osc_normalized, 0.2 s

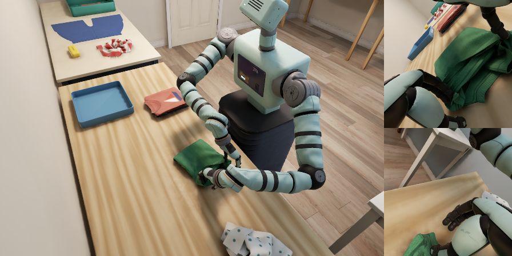R 333 221 38, 1 -4 -100, -26 97 -4, 35, tips 13 15 104, 17 63 106, 3 63 105. L 466 261 38, 2 -8 -100, -27 96 -8, 36, tips 13 -15 104, 18 -63 105, 3 -63 105. Base. Camera 784 691 851, -35 -63 -69, -88 48 1

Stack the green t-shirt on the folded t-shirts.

[-0.009, 0.036, -0.002, 0.000, 0.000, 0.000, 0.12, 0.000, 0.000, 0.000, 0.000, 0.000, 0.000, 0.000, 0.000, 0.000, -0.011, 0.032, 0.001, 0.000, 0.000, 0.000, 0.12, 0.000, 0.000, 0.000, 0.000, 0.000, 0.000, 0.000, 0.000, 0.000, 0.000, 0.000, 0.000]
